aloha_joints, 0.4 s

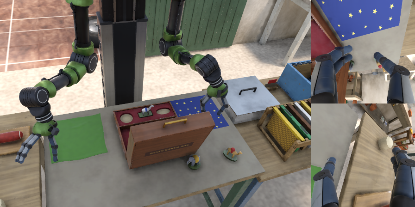R joints 37 -3 110 21 -96 16, 499 -468 114, 68 -36 -64, 26 -70 66, 126, tips 0 -75 146, 12 74 147, -12 74 147. L joints 4 -9 124 -30 -84 -116, 459 286 131, 22 -9 -97, 38 93 0, 50, tips 0 34 146, 12 -33 147, -12 -33 147. Torso joints 694. Base. Camera 1124 -291 985, -65 28 -71, 32 94 9
[0.070, -0.165, 2.167, -0.521, -1.475, -2.029, 0.39, 0.000, 0.034, 0.146, 0.012, -0.033, 0.147, -0.012, -0.033, 0.147, 0.653, -0.048, 1.919, 0.368, -1.678, 0.283, 1.00, 0.000, -0.075, 0.146, 0.012, 0.074, 0.147, -0.012, 0.074, 0.147, 0.694, 0.000, 0.000, 0.000]

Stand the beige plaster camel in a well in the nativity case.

[0.121, 0.017, 1.978, -0.596, -1.596, -1.840, 0.39, 0.000, 0.034, 0.146, 0.012, -0.033, 0.147, -0.012, -0.033, 0.147, 0.654, -0.049, 1.920, 0.368, -1.678, 0.283, 1.00, 0.000, -0.075, 0.146, 0.012, 0.074, 0.147, -0.012, 0.074, 0.147, 0.694, 0.000, 0.000, 0.000]
